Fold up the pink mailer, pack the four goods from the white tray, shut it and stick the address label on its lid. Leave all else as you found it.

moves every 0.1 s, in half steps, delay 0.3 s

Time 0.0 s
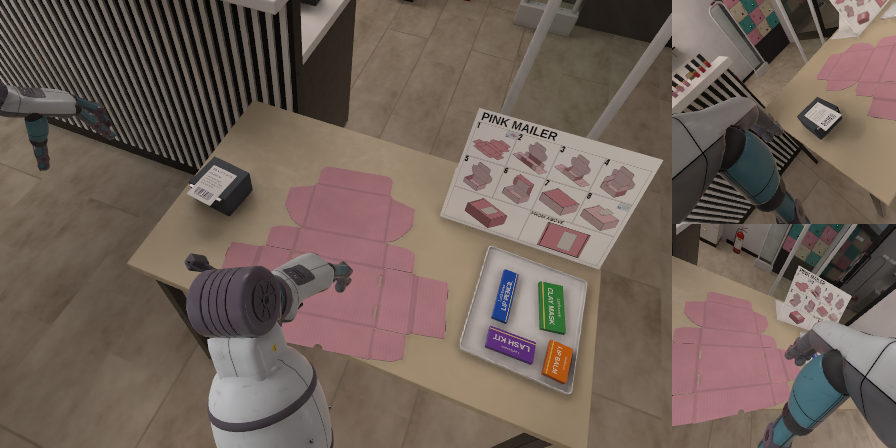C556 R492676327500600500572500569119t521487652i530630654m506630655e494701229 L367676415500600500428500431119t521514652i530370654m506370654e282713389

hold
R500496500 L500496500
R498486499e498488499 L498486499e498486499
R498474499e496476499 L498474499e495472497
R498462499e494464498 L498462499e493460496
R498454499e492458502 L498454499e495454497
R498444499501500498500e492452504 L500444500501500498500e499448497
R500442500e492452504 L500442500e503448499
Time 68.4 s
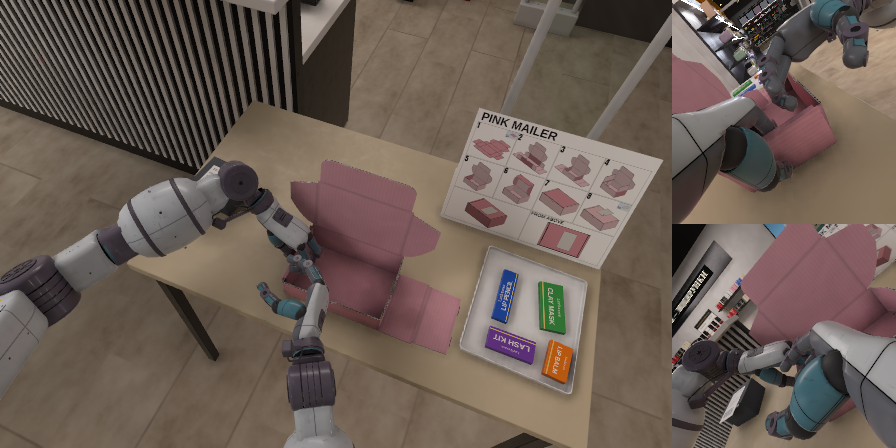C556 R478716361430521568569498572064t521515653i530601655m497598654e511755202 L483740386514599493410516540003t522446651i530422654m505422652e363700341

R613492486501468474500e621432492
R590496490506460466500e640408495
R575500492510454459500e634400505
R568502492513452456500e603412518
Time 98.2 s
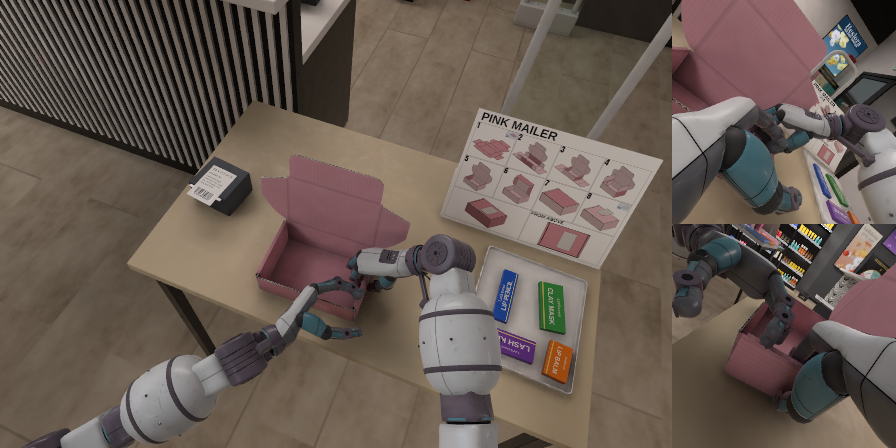C556 R525740369485599506409484538006t522545652i530571655m506573654e560708251 L517724344598518497496506400062t521484653i530401654m511400654e365754272

R502502504t500499500i500501500m500501500 L499504504487496506500m488500501
R498500503501498503500 L499484504m488500500
R496498502502496504500t500499500i500501500m500501500 L487464513m490500499e493488539
R496494502502496504500t500498500i500501500m500502500 L451446534493504507500m492500499e446464582
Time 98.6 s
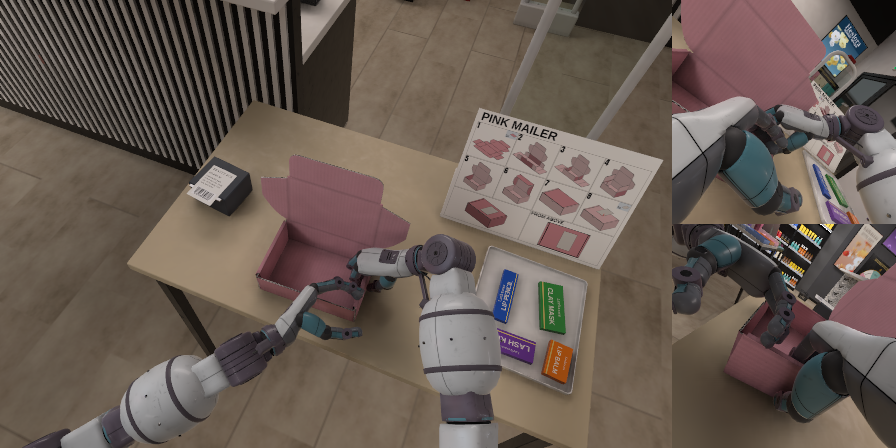C556 R526740369485599506409484538007t522545652i530572655m506574654e560708251 L517722344598518498496506400065t521485653i530399654m508399655e366754272

R497488501502498504500t500496500i500504500m500504500 L414438558498510511500m501499500e405440607
R498478499501500506500t500490500i500510499m500508500 L391452577504518515500m507499500e383426600
R501472496501500506500t500488501i500512500m500510501 L387474583507522519500m509499500e381422584
R502460494501500506500t500487501i500513500m500512501 L393484578514528522500e383414578
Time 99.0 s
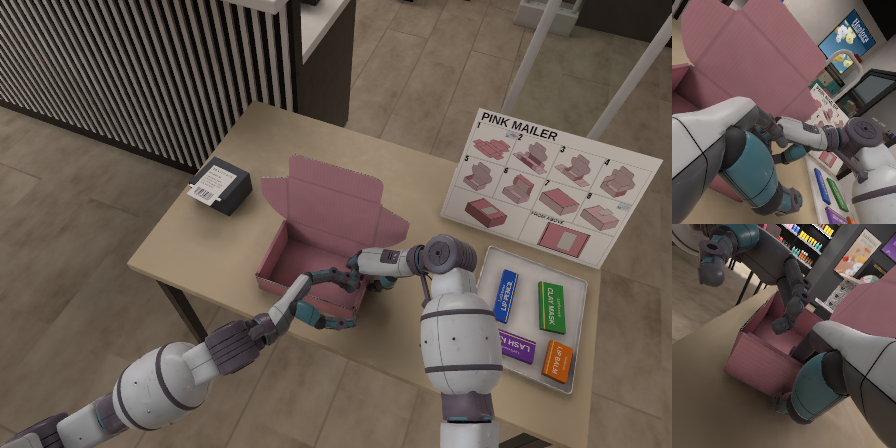C556 R525740369483598507408482535011t522543652i530573655m506575654e559709251 L511714348597522496496502400065t521485653i530399654m496400655e363752279

R499448494501500503500t500487501i500511500m500512500 L405488567521532526500m503500500e392406579
R496438495498500496500t500488500i500511500m500511500e518472505 L421492551529536532500e398384588
R493432496497500491500t500493500i500507500m500506500 L433492539536538536500e406362598
R492432494495500489500 L435494533539542538500e416352593
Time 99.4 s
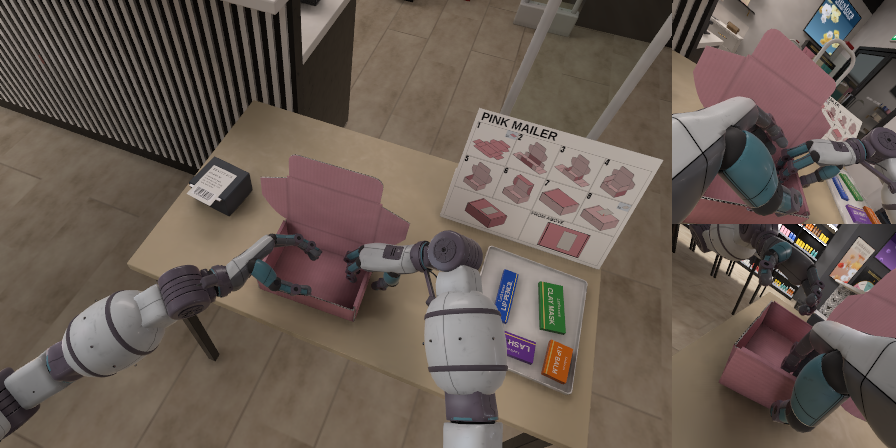C556 R525732368479598508409478535038t521529653i530587655m506588655e560708251 L489709363592536483479508402066t521485653i530399654m505398655e340737297

R496442488494504491500t500499500 L434498531541542539500
R519458467494522494500 L434496531541544539500
R540474443496542495500 L439496527541544539500
R554484426498552496500 L440496525541544539500
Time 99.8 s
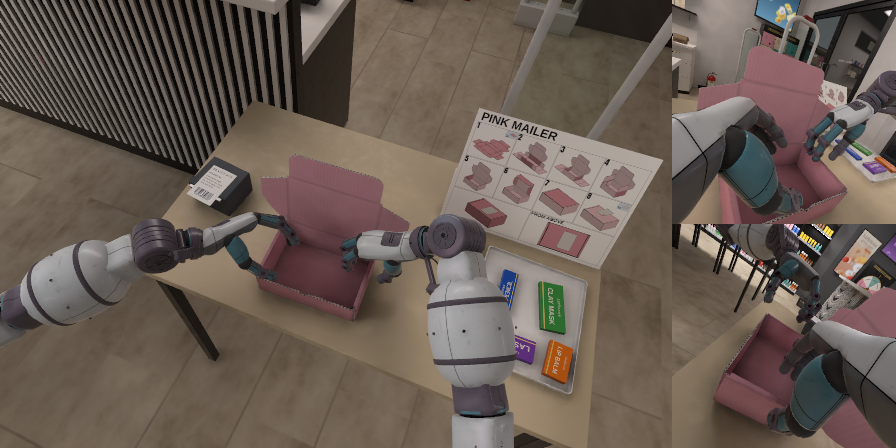C556 R524717367486599505408485537055t521520653i530596655m506596655e565700253 L473709371571565473447523418066t521485653i530399654m506399655e318705318

R554480423499552497500 L441498523541544539500
R552482426498552499500 L438498524541544539500
R543486435497548498500 L437502526542542542500
R527492460498530499500 L438502524542542542500
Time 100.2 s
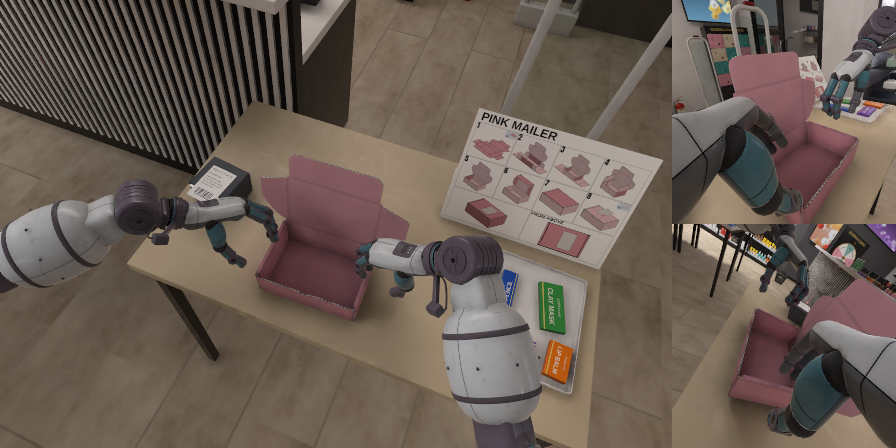C556 R532713356491599506421489561056t521520653i530596655m506596655e572700239 L461709376546586477423526442066t521485653i530399654m506399655e314693324

R510498485 L445502521538540537500
L466502516522526524500
L487504508
hold
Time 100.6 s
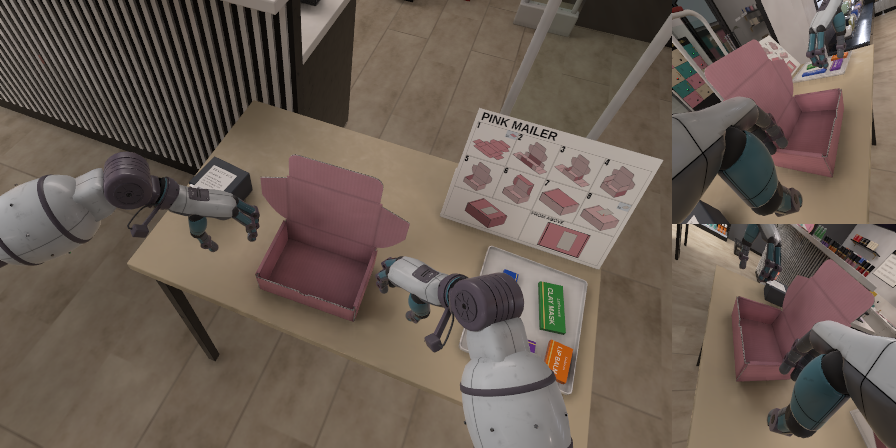C556 R539710345494600508441491580056t521520653i530596655m506596655e579699219 L446710381514599498404513477066t521485653i530399654m506399655e314682329

hold
hold
hold
R500500500
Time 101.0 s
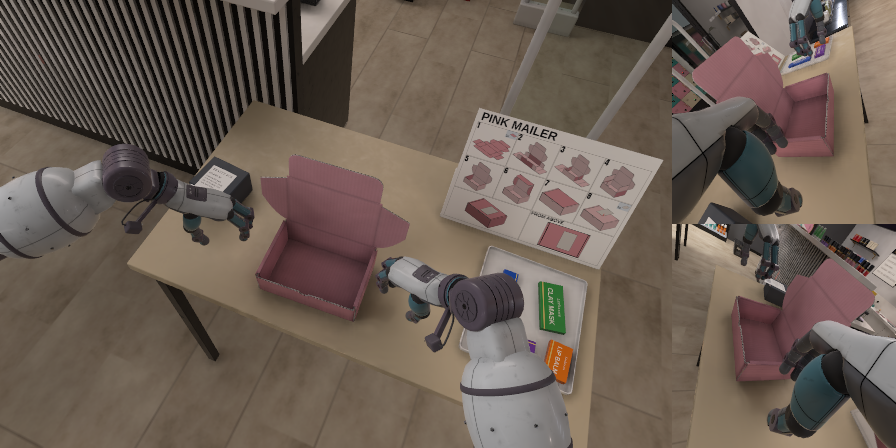C556 R539711346494600507440491580056t521520653i530596655m506596655e579699219 L444710383509600501402509481066t521485653i530399654m506399655e314681330

R501500498 L499502502
hold
R499500497
hold
hold
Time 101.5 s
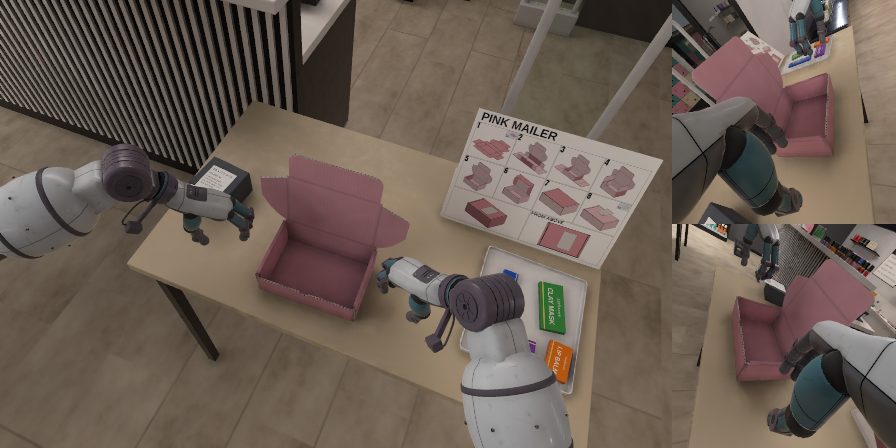C556 R540710345494600507440491580056t521520653i530596655m506596655e579699219 L444710383509600501402509481066t521485653i530399654m506399655e314681330

hold
R502490501 L500490500503500499500
R501468503e497478505 L502470501e510504492
R501446503501500498500e491460503 L502446501503500499500e521500487
R501434503e487448501 L502436501e525488483
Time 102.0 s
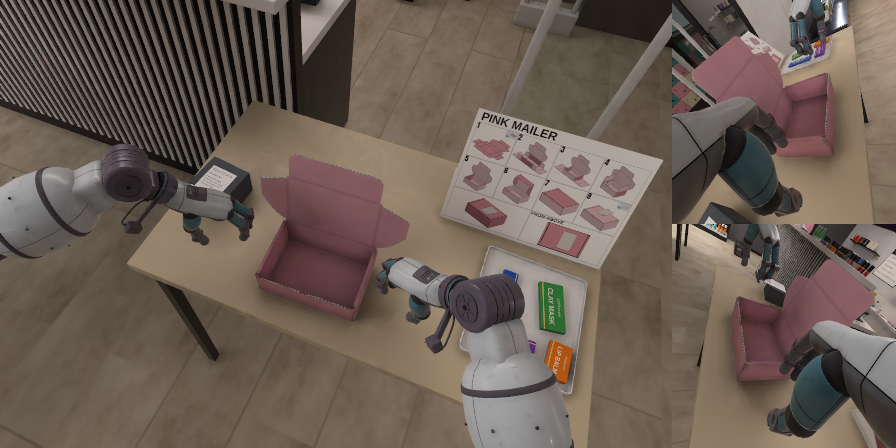C556 R539710345494600507440491580056t521520653i530596655m506596655e580698219 L444710383509600501402509481066t521485653i530399654m506399655e314681330

R499448497500500500500e485452497 L498448499e522482481
R498464499e482458495 L501466498e521484480
R500488500e479468491 L500488500499500502500e518490476
R500512500497500501500e483490493 L499512497e515506481
